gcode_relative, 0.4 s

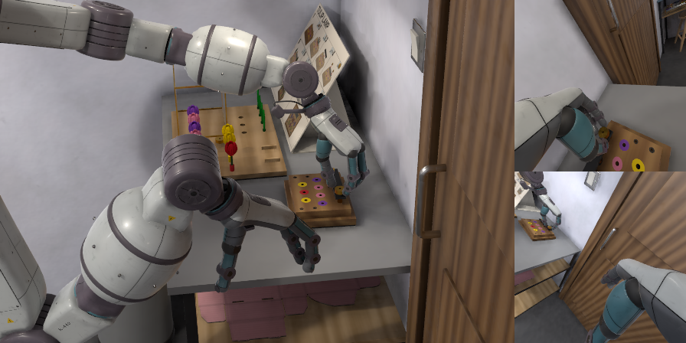R 468 -376 258, 0 0 -100, 100 0 0, 119, tips 21 -13 152, 30 130 154, 6 130 155. L 861 60 87, 0 2 -100, -54 84 2, 19, tips 21 -38 153, 34 -82 155, 8 -73 153. Base. Camera 8 -1395 1068, 36 80 -49, 90 -42 -3

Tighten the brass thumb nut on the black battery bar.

T2 G91 G1 X-2.9 Y-0.6 Z-0.2 A-0.1 B-0.1 C22.4 S21.8
T2 M100 (thumb) -0.1 -1.1 0.0
T2 M100 (index) -0.1 1.5 -0.3
T2 M100 (middle) 0.0 -2.1 0.5
